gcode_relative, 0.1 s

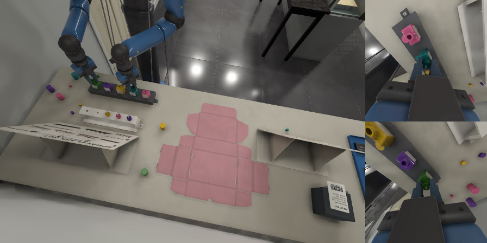R 311 -145 95, 0 0 -100, 85 -53 0, 21. L 310 71 94, 0 0 -100, 78 -62 0, 21. Base. Camera 813 396 827, -44 -3 -90, -18 98 6

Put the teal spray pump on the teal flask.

T1 G91 G1 X0.0 Y0.0 Z0.0 A-0.1 B-0.1 C-13.0 S12.3
T2 G91 G1 X-0.4 Y0.0 Z-0.1 A-0.1 B-0.2 C-12.9 S12.2
